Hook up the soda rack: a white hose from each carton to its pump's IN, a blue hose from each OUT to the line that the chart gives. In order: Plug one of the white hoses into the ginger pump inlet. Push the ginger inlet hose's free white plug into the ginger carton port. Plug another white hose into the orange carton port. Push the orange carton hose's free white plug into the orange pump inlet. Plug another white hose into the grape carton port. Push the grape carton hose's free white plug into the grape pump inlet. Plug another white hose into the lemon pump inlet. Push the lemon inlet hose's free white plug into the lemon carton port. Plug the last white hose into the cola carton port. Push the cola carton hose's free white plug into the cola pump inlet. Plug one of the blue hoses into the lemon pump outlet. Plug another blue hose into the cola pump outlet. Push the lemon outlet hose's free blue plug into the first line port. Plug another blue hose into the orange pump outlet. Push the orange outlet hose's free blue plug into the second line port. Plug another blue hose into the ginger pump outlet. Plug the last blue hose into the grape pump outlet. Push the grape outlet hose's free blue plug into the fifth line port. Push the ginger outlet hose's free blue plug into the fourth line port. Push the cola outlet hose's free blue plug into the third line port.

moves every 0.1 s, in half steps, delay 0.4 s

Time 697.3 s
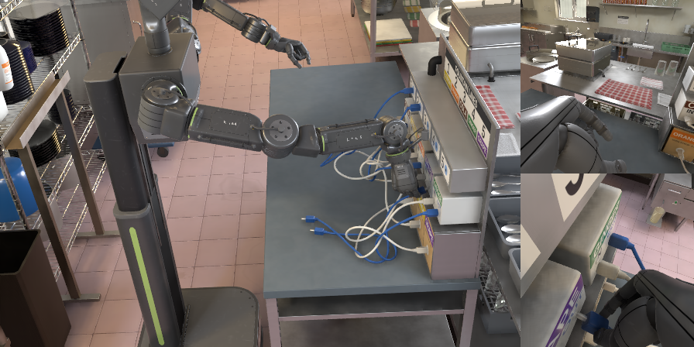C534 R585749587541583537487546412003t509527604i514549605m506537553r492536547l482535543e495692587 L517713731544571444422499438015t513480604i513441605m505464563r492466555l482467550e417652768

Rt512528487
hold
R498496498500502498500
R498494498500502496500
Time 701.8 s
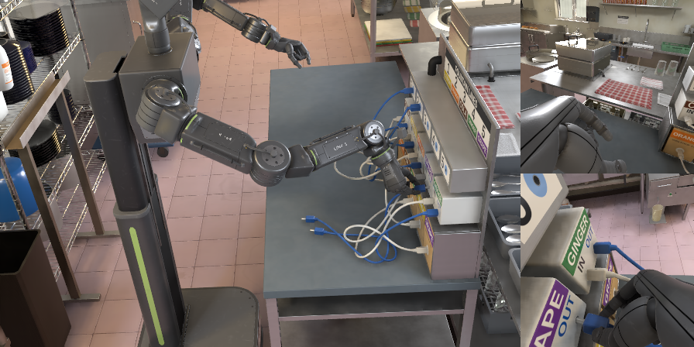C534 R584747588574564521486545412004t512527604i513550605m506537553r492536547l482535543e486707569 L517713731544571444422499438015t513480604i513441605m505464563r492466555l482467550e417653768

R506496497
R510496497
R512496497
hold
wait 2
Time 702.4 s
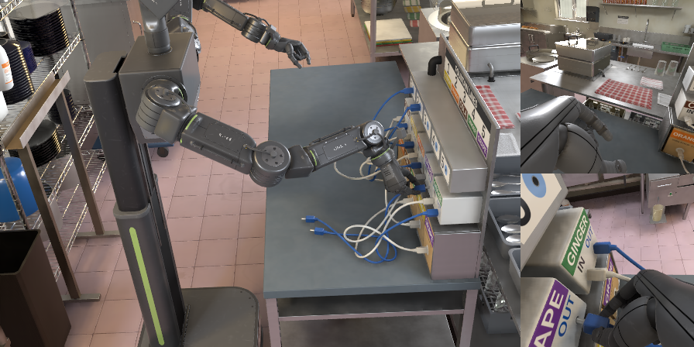C534 R584747588575563520486545412004t511527604i513550605m506537553r492536547l482535543e487707569 L517713731544571444422499438015t513480604i513441605m505464563r492466555l482467550e417653768

hold
hold
R506500499
R508498501
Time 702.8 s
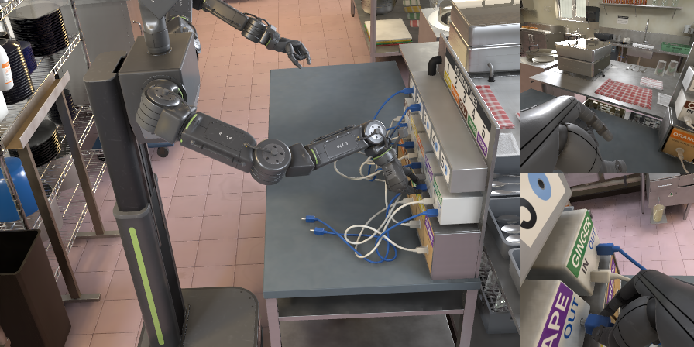C534 R585746587575563520486545412001t512529604i513548605m506537553r492536547l482535543e487706570 L517713731544571444422499438015t513480604i513441605m505464563r492466555l482467550e417653768

R510498503
R512498503
Rt506524489
hold
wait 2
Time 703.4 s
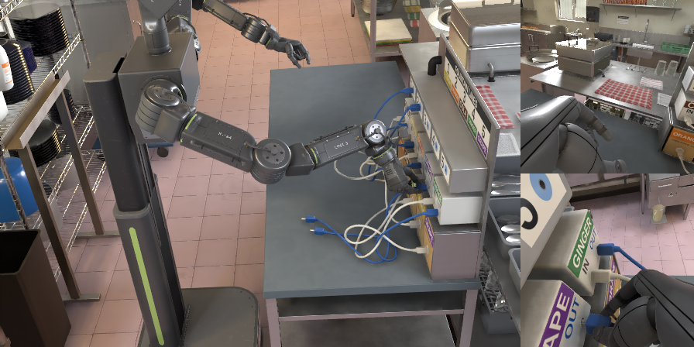C534 R586746588575563520486545412001t512529604i513549605m506537553r492536547l482535543e487706571 L517712731544571444422499438015t513480604i513441605m505464563r492466555l482467550e417653768

R512498503
hold
R514498502
R515498504
hold
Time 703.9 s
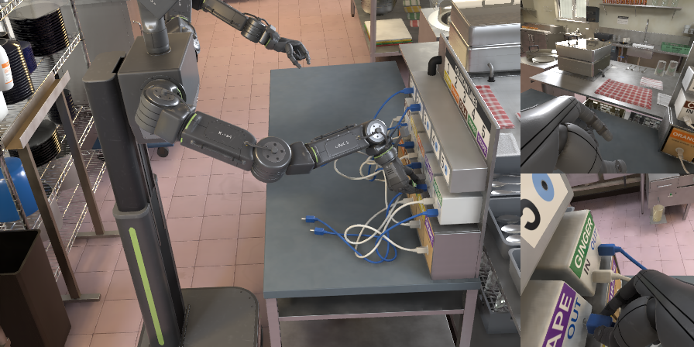C534 R586746588575563520486545412001t511530603i513549605m506537553r492536547l482535543e488706572 L517712730544571444422499438015t513480604i513441605m505464563r492466555l482467550e417653768

hold
R508500503
Rt508522491
hold
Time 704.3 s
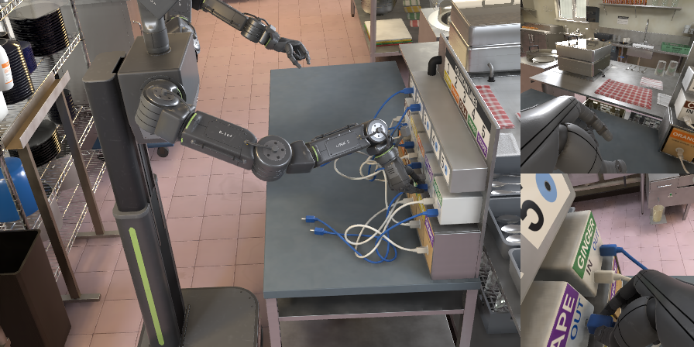C534 R587746587575563520485545412001t510530603i513549605m506537553r492536547l482535543e488705573 L517712730544571444422499438015t513480604i513441605m505464563r492466555l482467550e417653768

hold
R500500504
R496500502
R492502501
R490500501i506472485
R490500501
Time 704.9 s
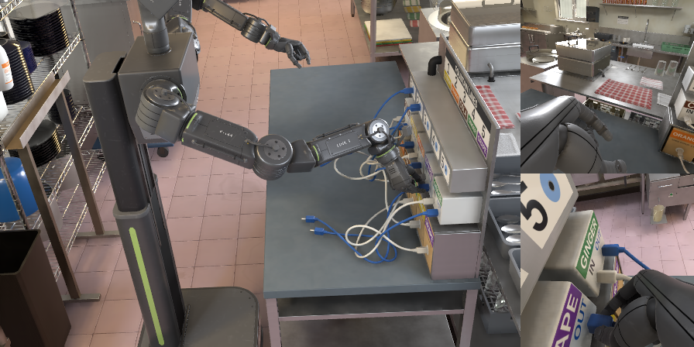C534 R588745587575563520485545412001t510530603i513550605m506537553r492536547l482535543e489705573 L517712730544571444422499438015t513480604i513441605m505464563r492466555l482467550e417653768

hold
hold
hold
hold
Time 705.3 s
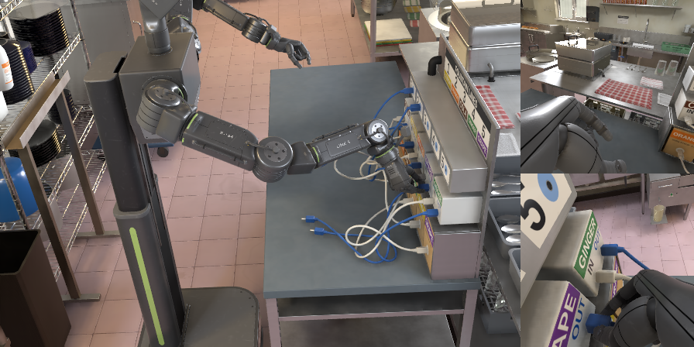C534 R587746587575563520486545412001t512530604i513549605m506537553r492536547l482535543e488706572 L518713731544571445422499438015t513480604i513441605m505464563r492466555l482467550e417653768

R496498498
hold
hold
Rt505524489
R496498498
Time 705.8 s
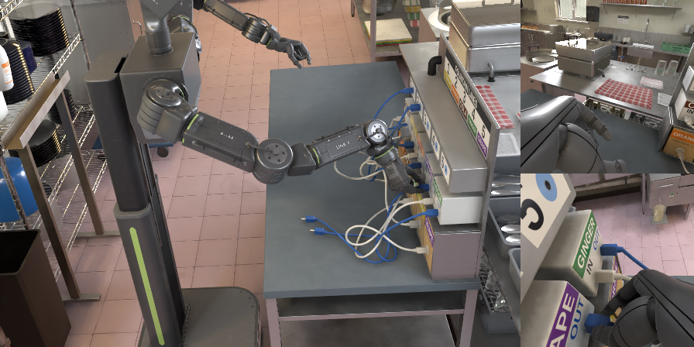C534 R587746587575563520486545412001t513529604i513549605m506537553r492536547l482535543e488706571 L518713731544571445422499438015t513480604i513441605m505464563r492466555l482467550e416652768

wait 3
Rt503518494i503480491
R494500501t501505499i501494498
R494500503t500499500i499500500
Rt500499500i498501500
Rt500498499i499501499
Rt500498499i500501499
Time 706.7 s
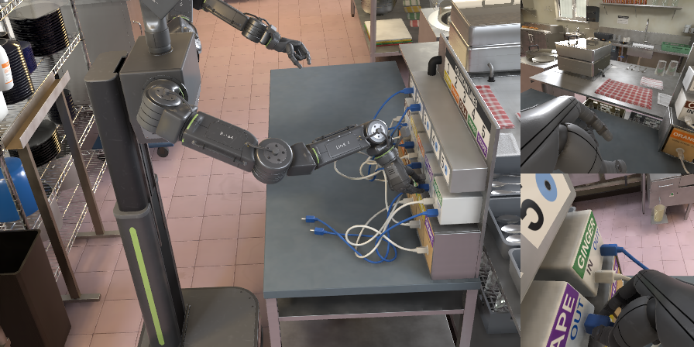C534 R587746587575563520486545412002t512529604i515549605m506537553r492536547l482535543e488706571 L517713731544571444422499438015t513480604i513441605m505464563r492466555l482467550e416652768

Rt500494500i500505499m500500502r500500501l500500501
Rt500494501i500507500m500499504r500499503l500499503
Ri499506500m500500505l500498505
Ri499503500m500500505r500498505l500499503
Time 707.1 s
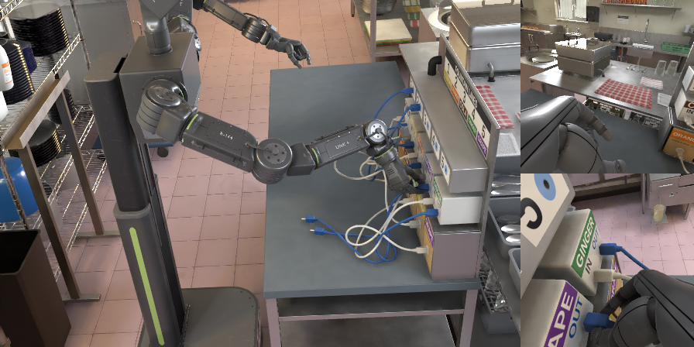C534 R586746588575563520486545412005t513527604i513552605m506537553r492536547l482535543e487706571 L517713731544571444422499438015t513480604i513441605m505464563r492466555l482467550e416652768

R494496497i499500500m500500505r500500503
R481486492i500499500m500500504r500500503l500500501
R463476488m500500503r500500503
R443468490498494498500r500500502l500500501e476496426
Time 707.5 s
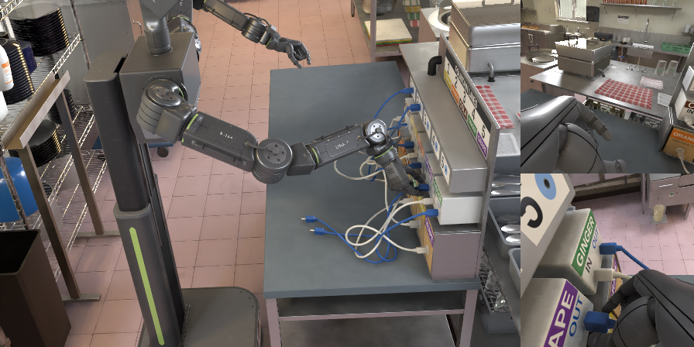C534 R586746588575563520486545412014t512521605i513559605m506537557r492535550l482533546e488706571 L517713731544571444422499438015t513480604i513441605m505464563r492466555l482467550e416652768

R425470494496486498500t500499500i500501500r500500502l501500501e472472402
R416480501494478499500l501499502e467468399
R412492505492470499500t500498500i500502500r500499501l500500501
R419500511490464499500i500501500l500500501
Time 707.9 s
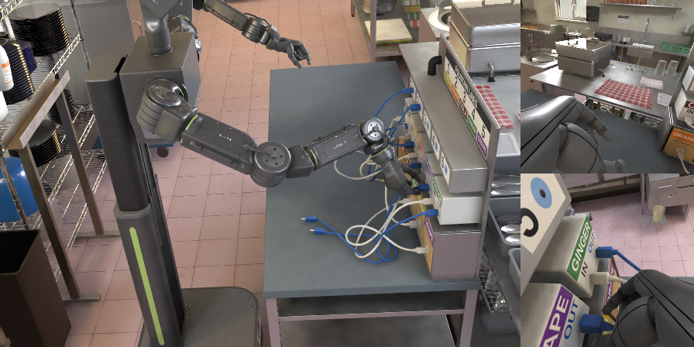C534 R583744587575563520486545412015t512520605i513559605m506537562r492534554l481533548e486707568 L518713731543571444422499438015t513480604i513441605m505464563r492466555l482467550e416652768

R423500516490460497500t500498500i500501500l500500501
R428500520488460497500i500501500
R428500520488458497500t500498500i500502500e460492446
R428500520488458497500
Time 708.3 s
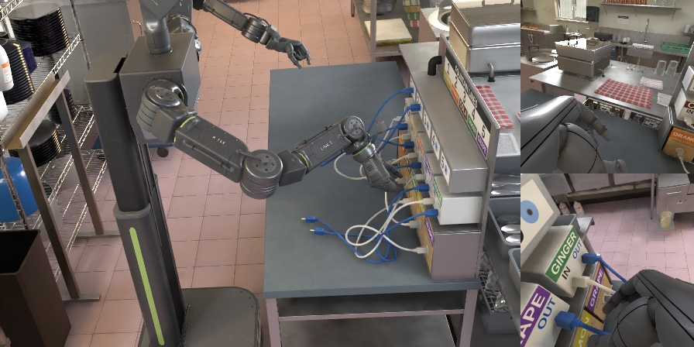C534 R571741588574562526497542409017t512519605i513560605m506537562r492534556l482533549e481704553 L517713731544571444422499438015t513480604i513441605m505464563r492466555l482467550e416653768

R430498520488458497500t500498500i500502500
R432500521488458497500i500501500
R438504525487458495500t501498500i500501500
R444508524489458495500i500501500
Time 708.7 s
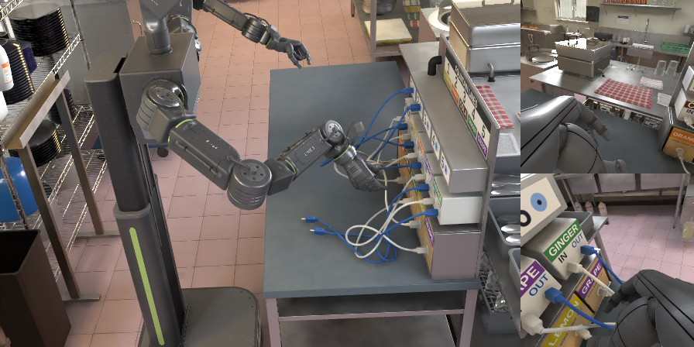C534 R560741591568563537518535408019t512517605i513562605m506537562r492533556l482533550e474704544 L517713731544571444422499438015t513480604i513441605m505464563r492466555l482467550e416653768

R450510523489458495500t500498500i500502500
R458516521488458497500
R464520520488458497500t500498500i500502500e480490478
R468526518488458497500t500499500i500501500
